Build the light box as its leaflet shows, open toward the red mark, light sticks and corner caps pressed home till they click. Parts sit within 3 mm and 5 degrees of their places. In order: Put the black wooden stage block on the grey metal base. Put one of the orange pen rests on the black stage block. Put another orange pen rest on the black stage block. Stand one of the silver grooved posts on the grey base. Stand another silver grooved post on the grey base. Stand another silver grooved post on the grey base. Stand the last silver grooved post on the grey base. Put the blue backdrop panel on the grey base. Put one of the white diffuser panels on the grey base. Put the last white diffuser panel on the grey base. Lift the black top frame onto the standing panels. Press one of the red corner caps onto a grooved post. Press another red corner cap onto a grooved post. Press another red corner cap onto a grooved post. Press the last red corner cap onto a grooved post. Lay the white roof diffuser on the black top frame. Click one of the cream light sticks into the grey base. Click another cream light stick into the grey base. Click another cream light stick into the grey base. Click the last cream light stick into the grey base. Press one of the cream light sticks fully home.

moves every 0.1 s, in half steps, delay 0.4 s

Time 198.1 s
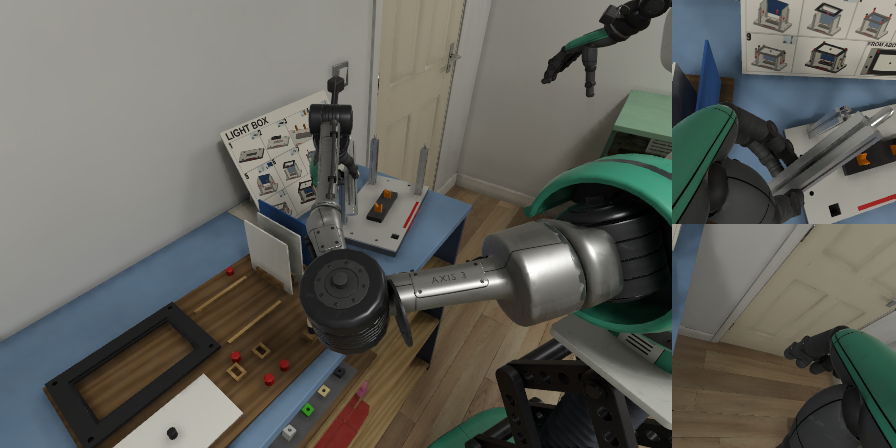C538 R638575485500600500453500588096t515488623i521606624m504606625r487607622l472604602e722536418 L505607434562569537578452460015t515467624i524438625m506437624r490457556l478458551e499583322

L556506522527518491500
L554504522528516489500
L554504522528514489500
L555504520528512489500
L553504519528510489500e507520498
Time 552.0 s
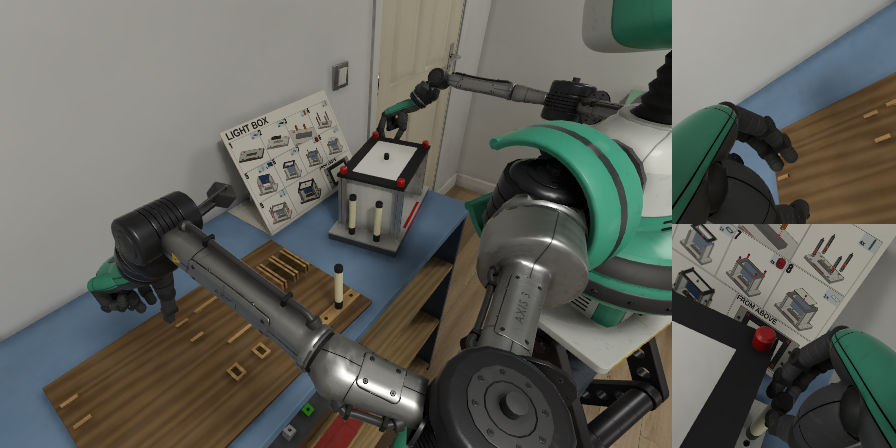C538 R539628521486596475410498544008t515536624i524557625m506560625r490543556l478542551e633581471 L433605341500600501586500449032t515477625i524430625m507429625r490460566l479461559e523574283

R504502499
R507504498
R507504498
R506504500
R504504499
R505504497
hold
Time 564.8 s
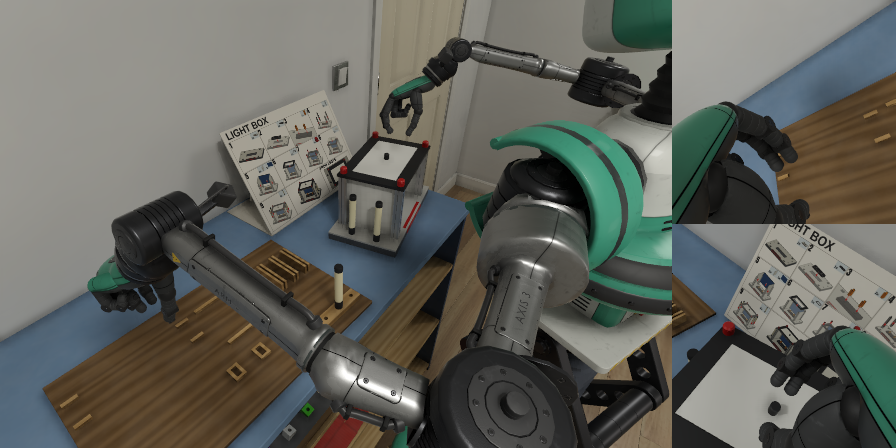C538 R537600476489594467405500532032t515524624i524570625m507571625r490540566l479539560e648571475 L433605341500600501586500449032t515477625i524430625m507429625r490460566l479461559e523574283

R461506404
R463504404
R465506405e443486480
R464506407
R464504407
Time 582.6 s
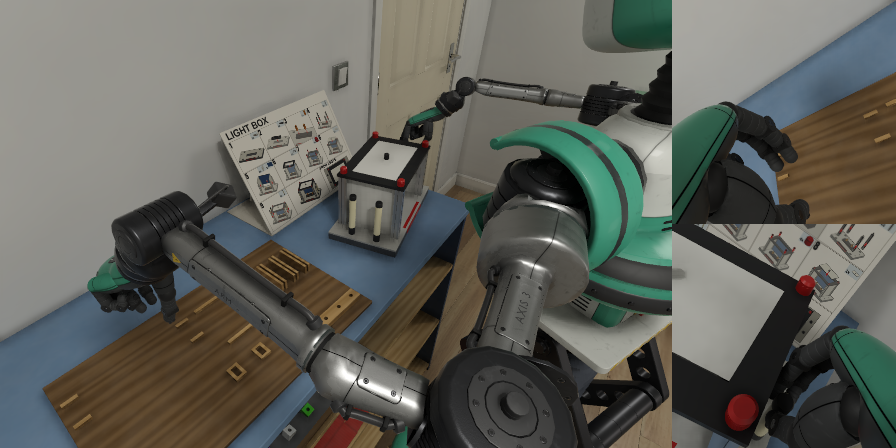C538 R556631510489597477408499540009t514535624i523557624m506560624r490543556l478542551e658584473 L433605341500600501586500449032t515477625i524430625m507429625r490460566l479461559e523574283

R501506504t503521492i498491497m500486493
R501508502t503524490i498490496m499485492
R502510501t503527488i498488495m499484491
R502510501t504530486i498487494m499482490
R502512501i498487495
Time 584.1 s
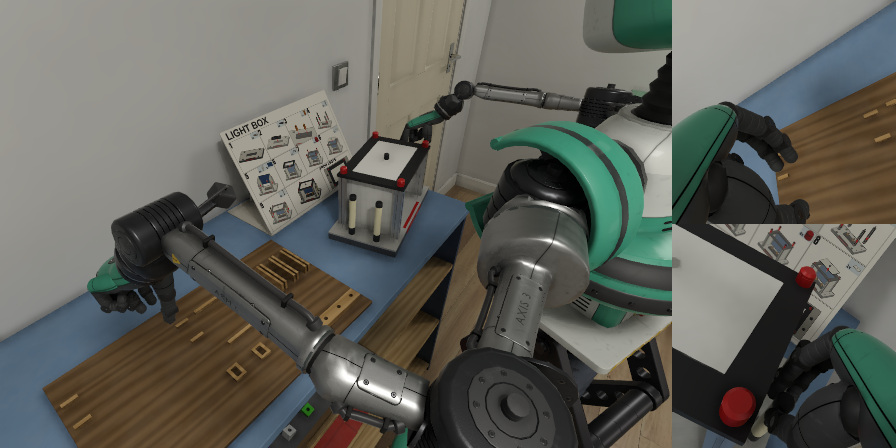C538 R556634511488597477408498540008t516536623i522557624m506560624r490543556l478542551e657585473 L433605340500600501586501449032t515477625i524430625m507429625r490460566l479461559e523574283

hold
R500508500
R500506500t501528488m497484492
R502504501
R502502501t501529487i499488496m498483491
R502500501
R502498501t502528487m501482490
R500496500t502526488i498492496m503481489
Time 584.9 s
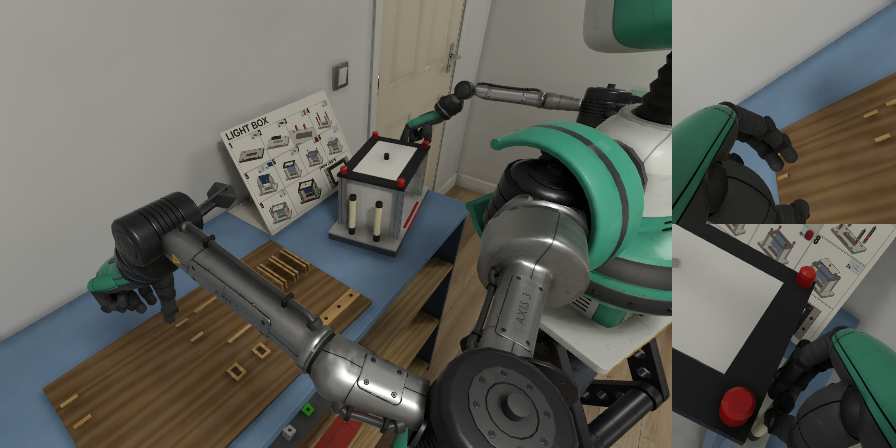C538 R556634511488597477408499540008t516536623i522557624m506560624r490543556l478542551e657585473 L433605340500600501586501449032t515477625i524430625m507429625r490460566l479461559e523574283

R500496500t502525489i499495498m505478489
Rt501523490i499497500
R501494498t500521490i499497499m504480490
Rt500519492i499497499m503480491
Rt499516493i499499499m500482492
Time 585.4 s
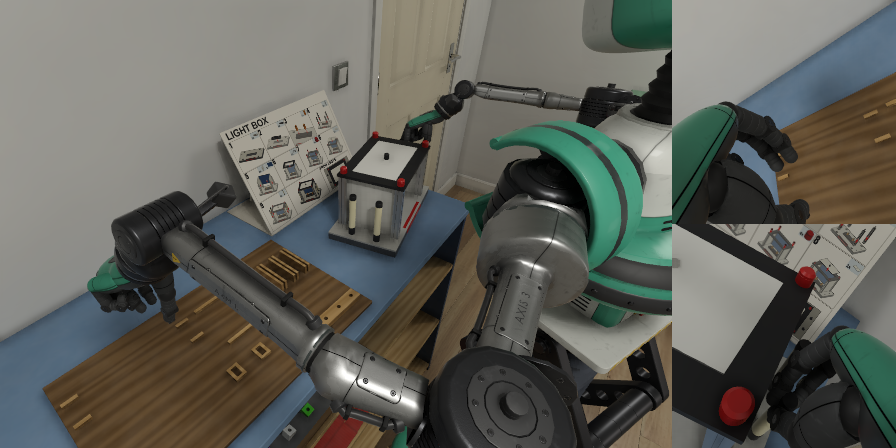C538 R556633511489597477408499540002t515539622i522551622m500561624r490543556l478542551e657585473 L433605341500600501586500449032t515477625i524430625m507429625r490460566l479461559e523574283

Rt501515495i500503501m496484493
Rt502511496i500506502m497485493
R500498500i501506502
R500500500t503510496i500504501
R502502499t502512496i500501500m499481491
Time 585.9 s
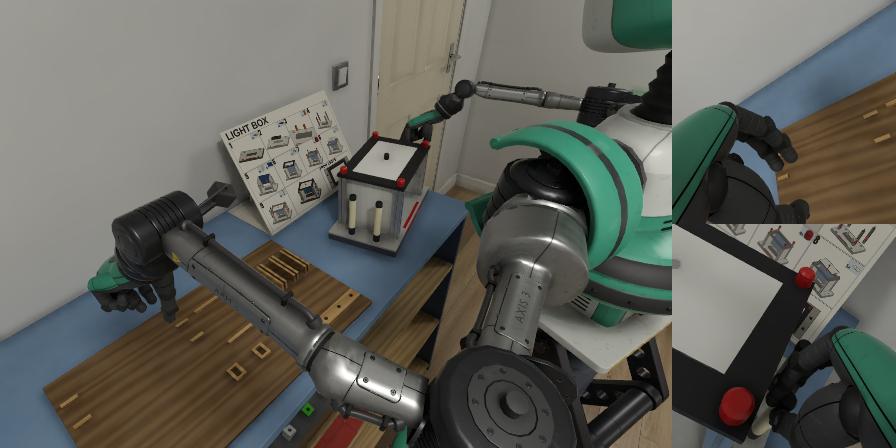C538 R556633511489597477408499540004t512539623i522550622m507565626r490543556l478542551e657585473 L433605341500600501586500449032t515477625i524430625m507429625r490460566l479461559e523574283

R502504499t502511496
R502508501i500501501m499482492
R502510501t502512496e500496500
Rt501516494i500501500m499482491
R502510501t501519493i500498499m499482491
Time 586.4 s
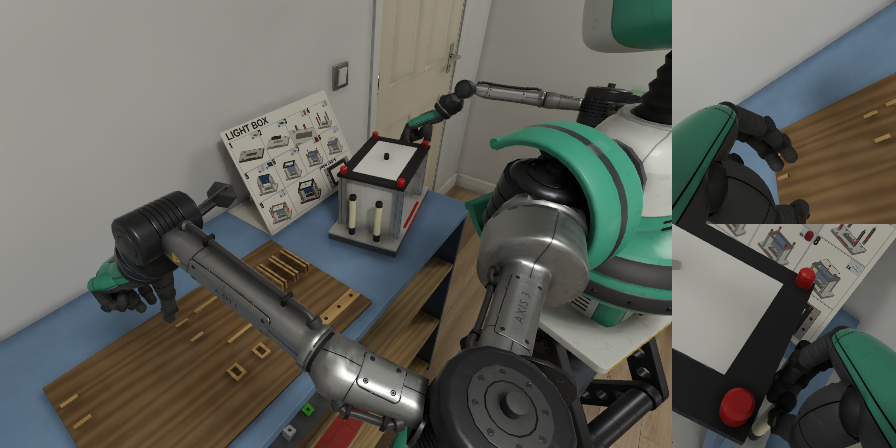C538 R556633511489597477408499540006t513537623i523553623m506563625r490543556l478542551e657585473 L433605341500600501586500449032t515477625i524430625m507429625r490460566l479461559e523574283

Rt501521492i499497499m499481491
Rt500521491i499497499m500481490
hold
Rt499520492m499484492
Ri499498499m495485493
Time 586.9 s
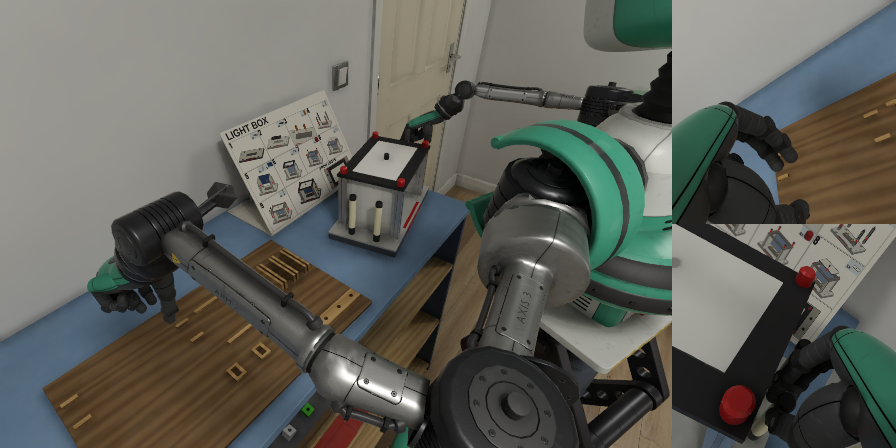C538 R556633511488597477408498540006t516537623i523554623m505561624r490543556l478542551e657584473 L433605340500600501586500449032t515477625i524430625m507429625r490460566l479461559e523573283

R501504498t498521492i499499500
Rt499515495m499488495
R502504499t500505499i500499500m501495499
Rt501499500i500500499m502500500
Rt501498500i500501500m501501500
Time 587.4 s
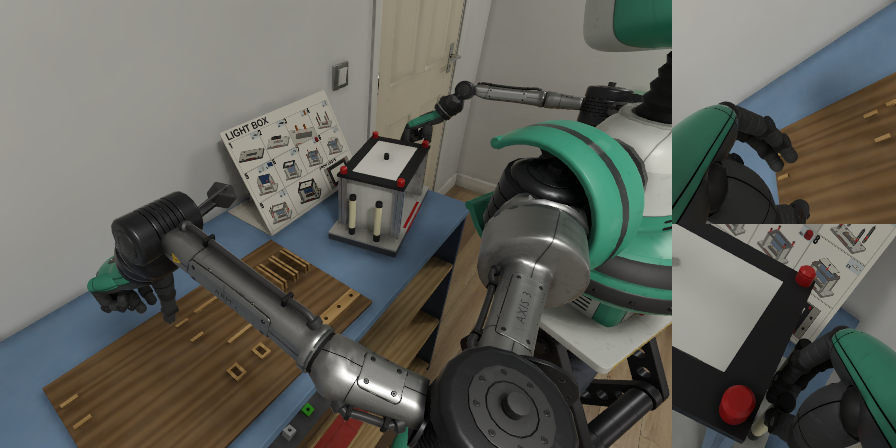C538 R556634511488597477408498540006t516537623i523553623m506561624r490543556l478542551e657584473 L433605340500600501586501449032t515477625i524430625m507429625r490460566l479461559e523574283

Rt500498500i500502500m501501500
Rt500498500i500503500m501501499
Rt500494500i501508500m501505499r500499501l500499501
Rt499491500i501515501m499510500r500499502
R500500500t499492500i501515501r500498506l500499504
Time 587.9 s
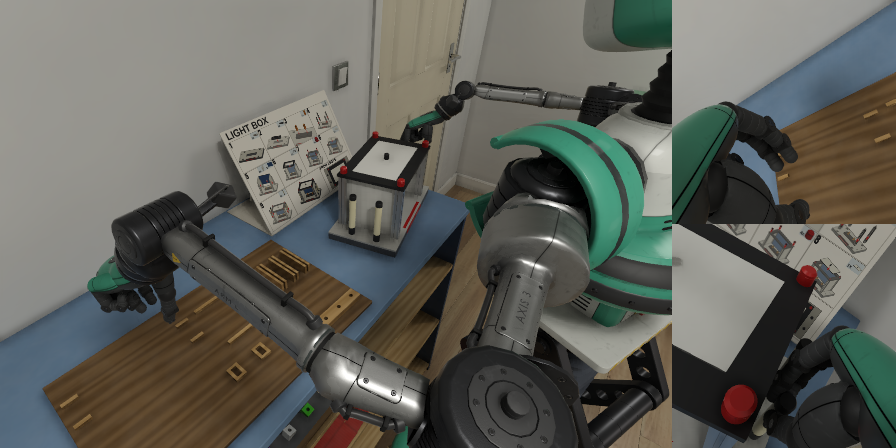C538 R556634511488597477408499540010t516534624i523554624m507563625r490543556l478542551e658584473 L433605340500600501586500449032t515477625i524430625m507429625r490460566l479461559e523574283

Ri500508501m499503501r500499504l501499504
Ri500501501m499498501r501497504l501499506
Rr500498503
Rt500499500r500499503l501499504
Rl500500502
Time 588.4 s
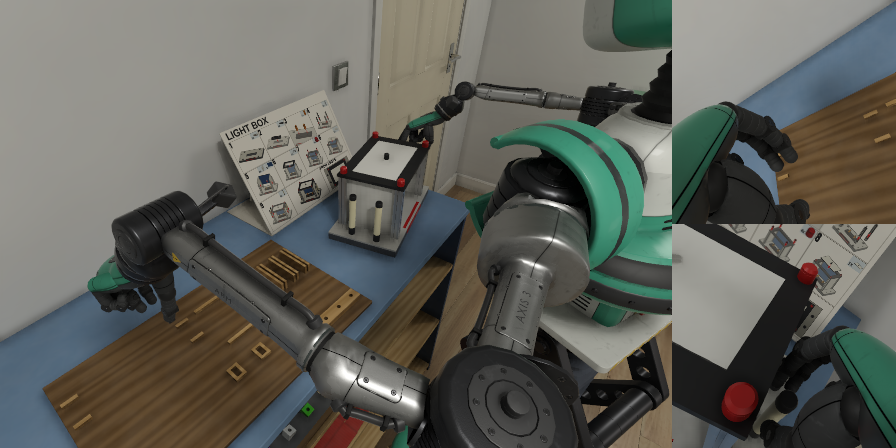C538 R556634511489597476408499540032t515525624i524571625m507573625r490541560l478540553e658585473 L433605341500600501586500449032t515477625i524430625m507429625r490460566l479461559e523574283

Rr500501502l500500501
hold
R500496500
R499492502r500500501
R501484502
R503476505
R502468507
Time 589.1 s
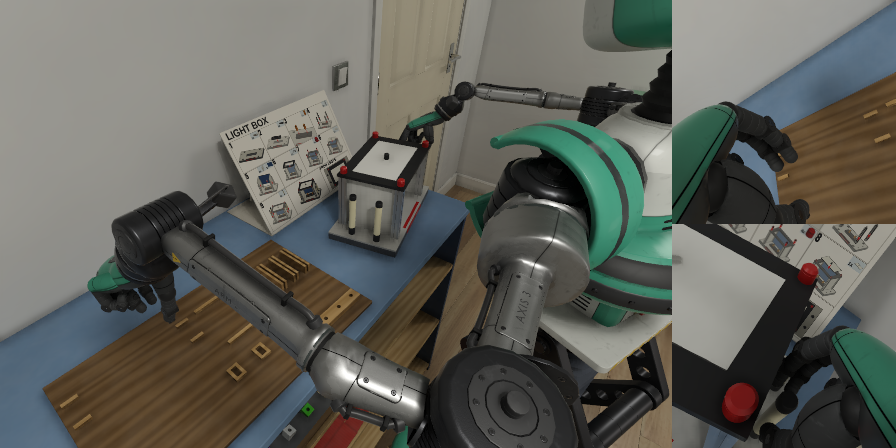C538 R556634511489597476408499540032t515524624i524570625m506571626r490540565l478539559e657585473 L433605341500600501586500449032t515477625i524430625m507429625r490460566l479461559e523574283

R504464507
R508454515
R514446525
R518442530
R527444529
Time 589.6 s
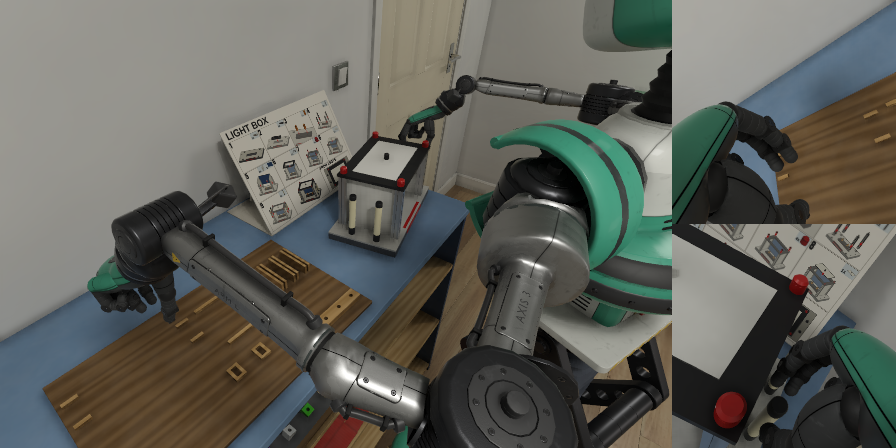C538 R556629512489597477408499540032t515524624i524570625m506571626r490540566l479539559e658583473 L433605341500600501586500449032t515477625i524430625m507429625r490460566l479461559e523574283

R546452519
R566460510e552482498
R582466505
R589468501
R590466499
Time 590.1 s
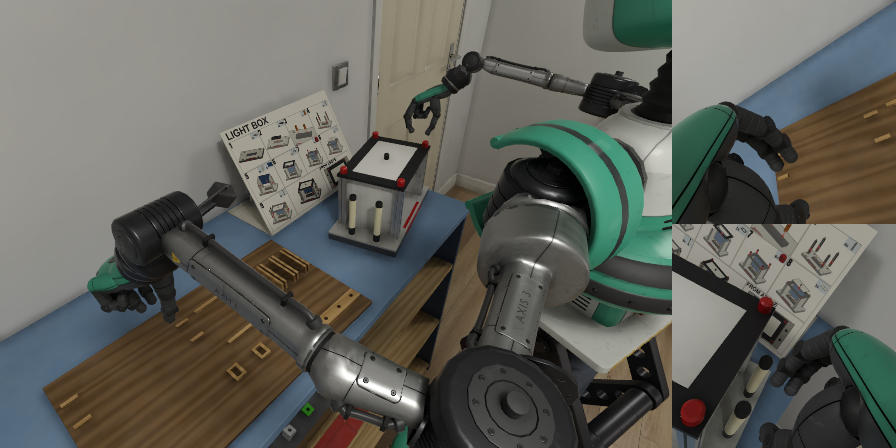C538 R561616518489597477408499540032t515523624i524570625m506571626r490540566l479539559e658578474 L433605341500600501586500449032t515477625i524430625m507429625r490460566l479461559e523574283

R588468498
R581470500
R571474499
R548482499
R523490500
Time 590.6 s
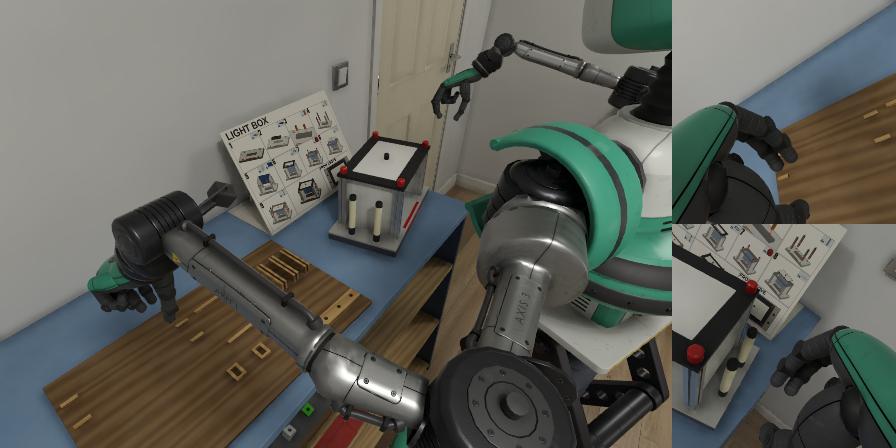C538 R582606519488597477408498540032t515523624i524570625m506571626r490540566l479539559e675575471 L433605341500600501586501449032t515477625i524430625m507429625r490460566l479461559e523574283

R508498500
hold
R500500500
hold
hold
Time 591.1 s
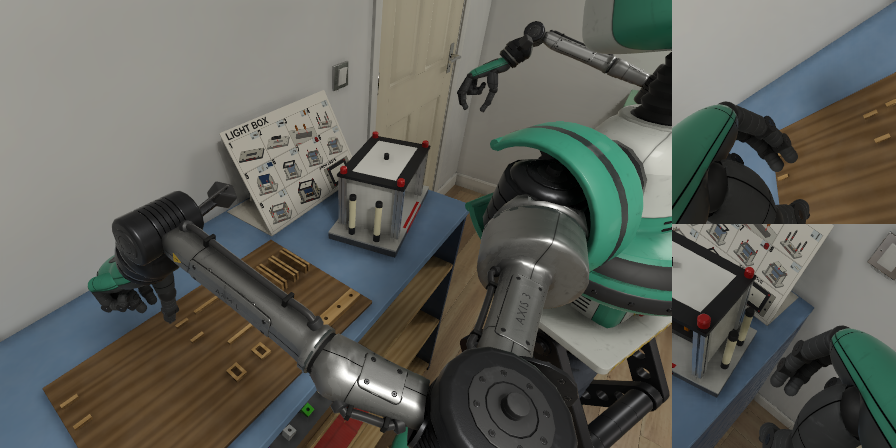C538 R597600519488597477408499540032t515523624i524570625m506571626r490540566l479539559e686573467 L433605340500600501586501449032t515477625i524430625m507429625r490460566l479461559e523574283

L501500502
L504500507
L513502520502500499500
L525502536
L539504553505502497500
L548504566505502495500
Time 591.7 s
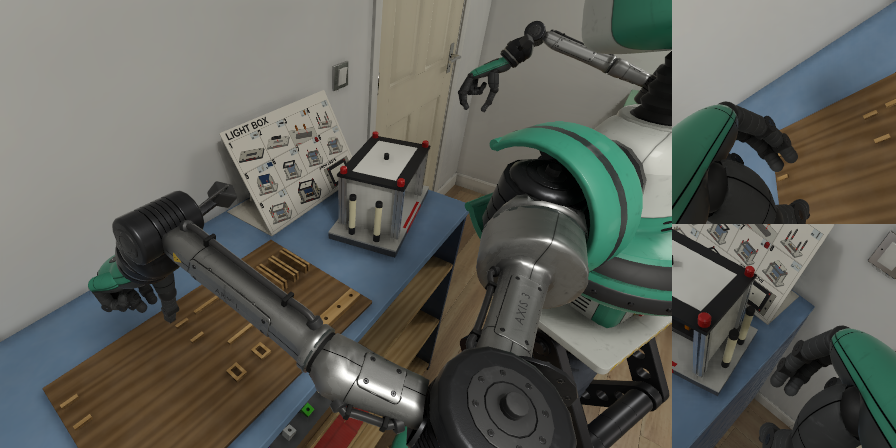C538 R598600519489597476408499540032t515523624i524570625m506571626r490540566l479539559e686573467 L433605341500600501586500449032t515477625i524430625m507429625r490460566l479461559e523574283

L551504571505502495500
L550504573507502496500e493504504
Re502492499 L550504573507502496500
L550504573507502496500
L551506571505502495500e483500508
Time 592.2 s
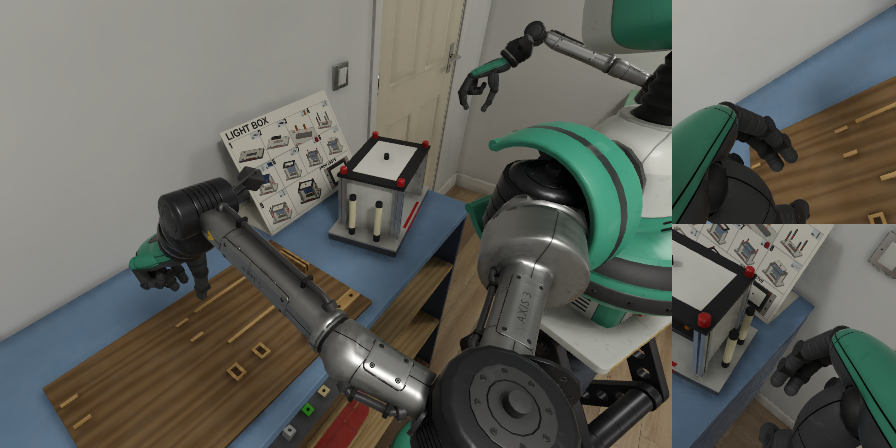C538 R598600519489597477408499540032t515523624i524570625m506571626r490540566l479539559e686573467 L442606354502600504586500449032t515477625i524430625m507429625r490460566l479461559e523573283

L551508571506502493500
L549506570507502496500
L549508570507502496500
L549506570507502496500
L547504569507500496500e466500526
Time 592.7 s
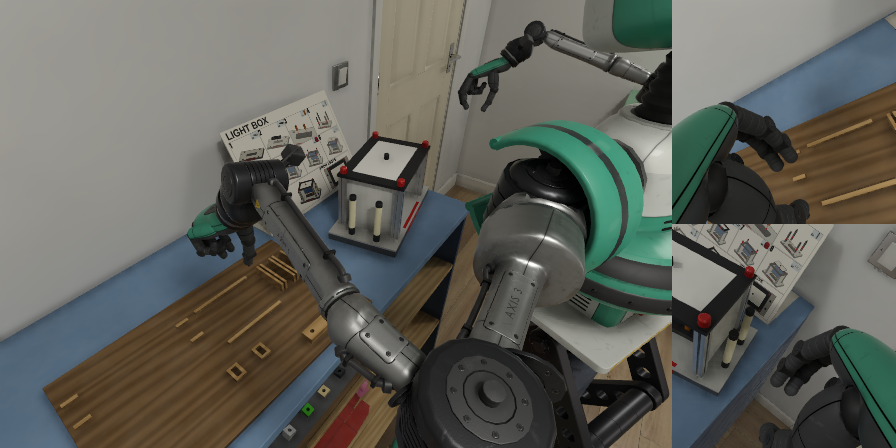C538 R598600519489597477408499540032t515523624i524570625m506571626r490540566l479539559e686572467 L456608373506599510585500447032t515477625i524430625m507429625r490460566l479461559e520573284

L549502568507500496500
L549502568507502496500
L549500570507502496500
L549502570505502495500
L549504568505502495500
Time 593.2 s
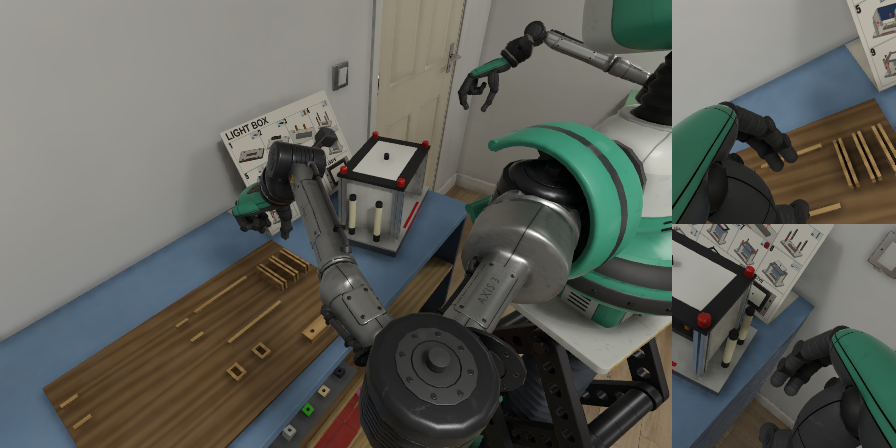C538 R598600519489597477408499540032t515523624i524570625m506571626r490540566l479539559e686572467 L469610392510598516585500447032t515477625i524430625m507429625r490460566l479461559e513572289

L551506569507502496500
L554506572507502496500
L556506574507502496500
L552506571507502496500
L547508568507502496500
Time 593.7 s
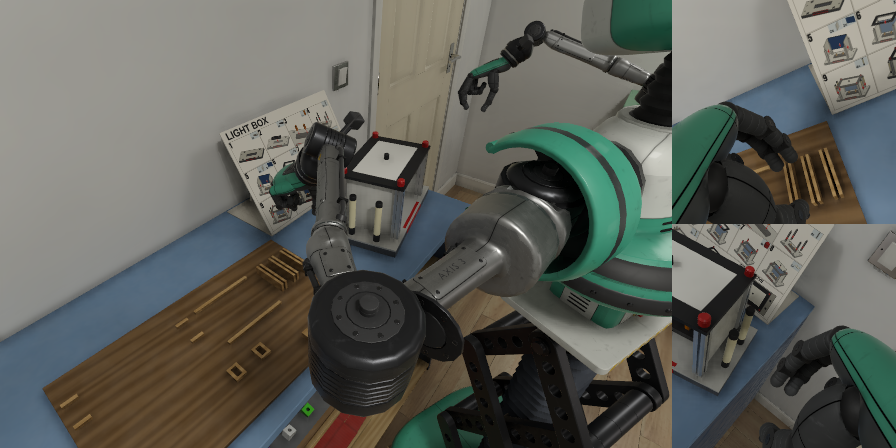C538 R598600519489597477408499540032t515523624i524570625m506571626r490540566l479539559e686573467 L483610411514597521584500445032t515477625i524430625m507429625r490460566l479461559e502570300

L542514564e470492570
L539518561505500497500
L534526557
L525536551e482500563
L520536545
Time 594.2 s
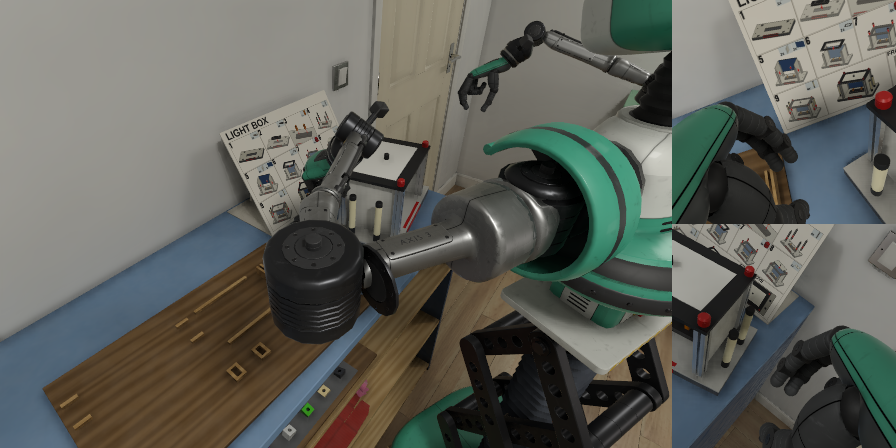C538 R598600519489597477408499540032t515523624i524570625m506571626r490540566l479539559e686573467 L497612430518595527583500444032t515477625i524430625m507429625r490460566l479461559e491569317

L517532542
L515530534
L513526527
L509518519
L505512512
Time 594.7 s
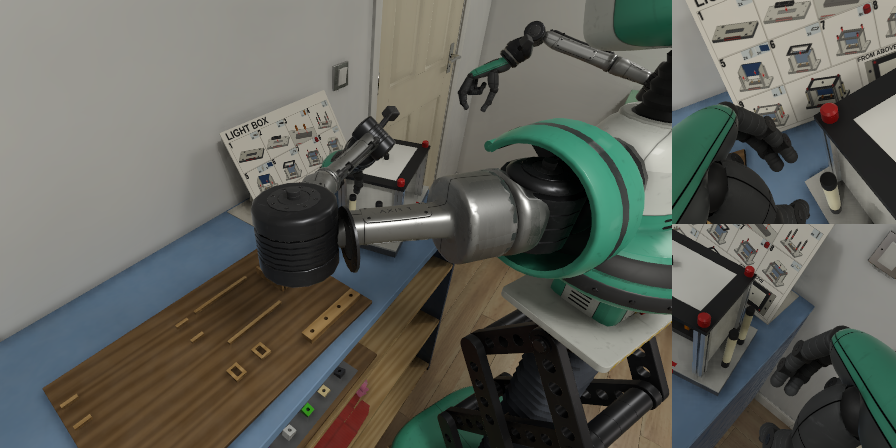C538 R598600519489597476408499540032t515523624i524570625m506571626r490540566l479539559e686572467 L504620445519594528583500444032t515477625i524430625m507429625r490460566l479461559e485568335

L503506505
L501502502
hold
hold
hold
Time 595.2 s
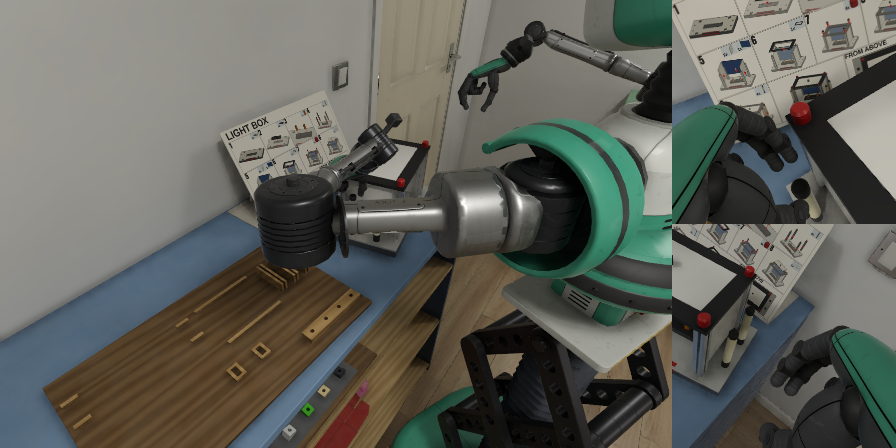C538 R598600519489597477408499540032t515523624i524570625m506571626r490540566l479539559e686572467 L507626450519594528583500444032t515477625i524430625m507429625r490460566l479461559e484570344

L500502500
L500506500
L501512502
L501518502
L501520502
L501518502
L500516500
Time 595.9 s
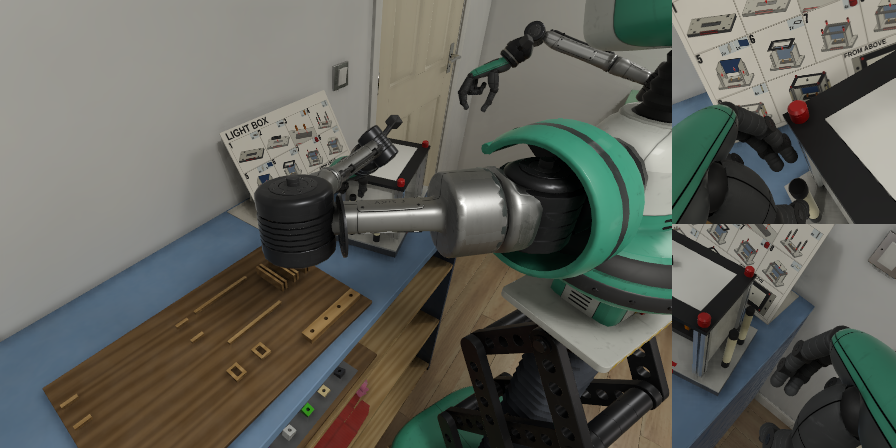C538 R598600519489597476408499540032t515523624i524570625m506571626r490540566l479539559e686572467 L507627451519594529583501444032t515477625i524430625m507429625r490460566l479461559e484571345

L500516500
L500512500
L500506500
Le499494502
hold
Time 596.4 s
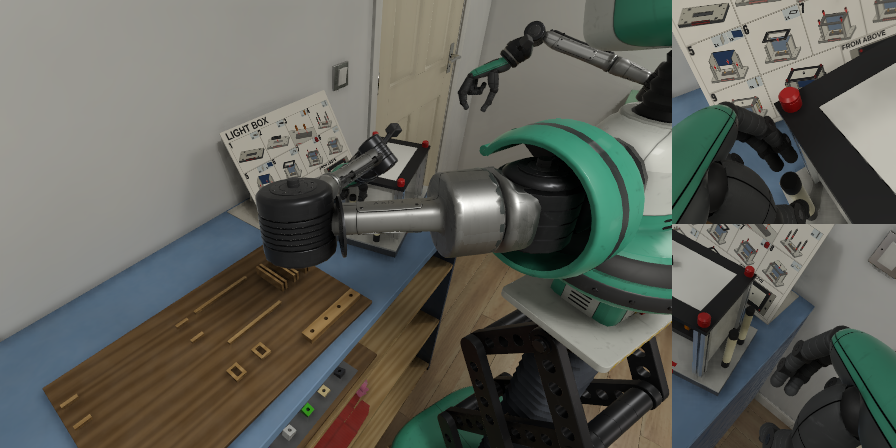C538 R598600519489597476408499540032t515523624i524570625m506571626r490540566l479539559e686572467 L507632451519594529583501444032t515477625i524430625m507429625r490460566l479461559e484572346

hold
R500498500
Lt500496500i500503500m500503500
Lt500491500i500508500m500509500
Lt500487500i500512500m500512500
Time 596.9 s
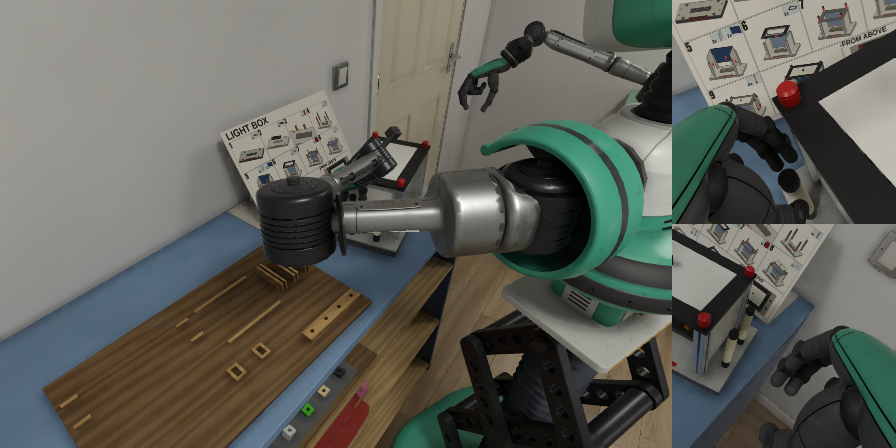C538 R598600519489597476408499540032t515523624i524570625m506571626r490540566l479539559e686572467 L507633451519594529583500444032t515477625i524430625m507429625r490460566l479461559e484572346

Lt500495499i499502500m500502499
Lt501483494i498508497m499508496r500500498l500500498
Lt503473489i498513495m499513494r500500497
Lt504467484i498518493m499517492r500500497l501500497
Lt505467483i497518493m499517492r500500497
Lt505467483r500500497l501499498
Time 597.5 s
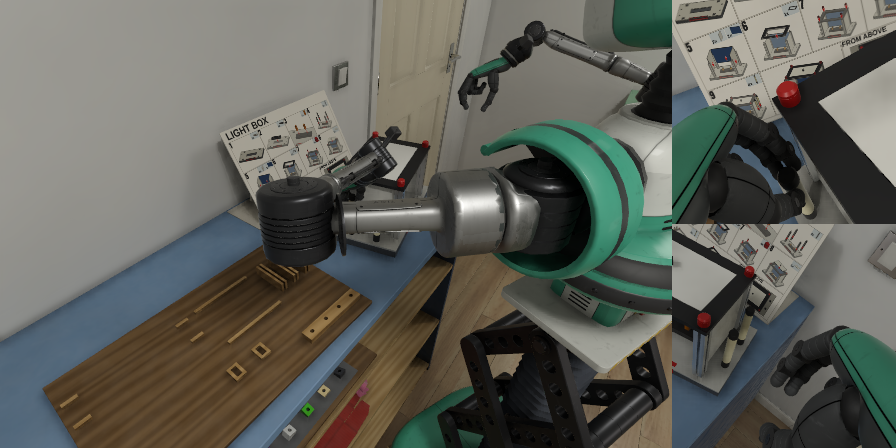C538 R598600519489597476408499540032t515523624i524570625m506571626r490540566l479539559e686572467 L507633451519594529583500444014t515467625i524439626m507439625r490460566l479461559e484572346

Lt505468484i496516494r500500497l500500498
Lt505470486i497516494m500516493r500500497l500500498
Lt505472487i497515494m500515493r500499497l500500498
Lt505474488i498514494m499514493l500499498
L502498499t504477490i498513495m499513494r500499498l500499498
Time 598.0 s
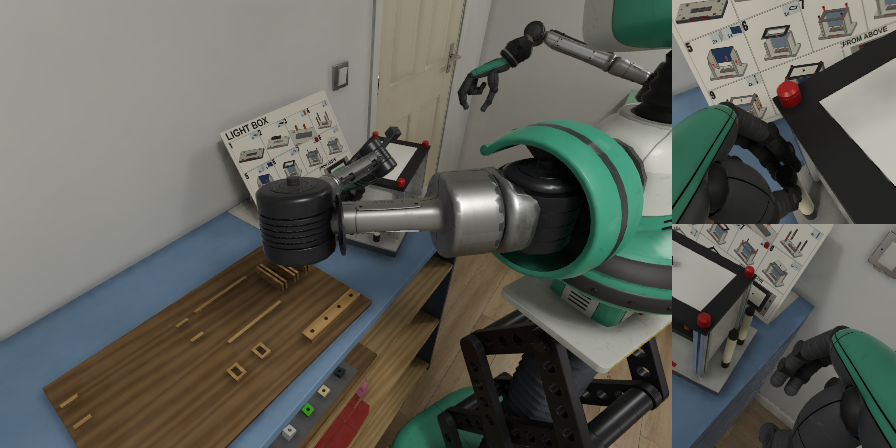C538 R597600519489597476408499540032t515523624i524570625m506571626r490540566l479539559e686572467 L507634451519594529583501444008t514463623i524441625m506439624r490460562l479460556e484572346

Lt504478491i498512496m499512495r500499498
Lt504479492i497510496l500499499
Lt504480492r500499499
Lm500511495r500498499
hold
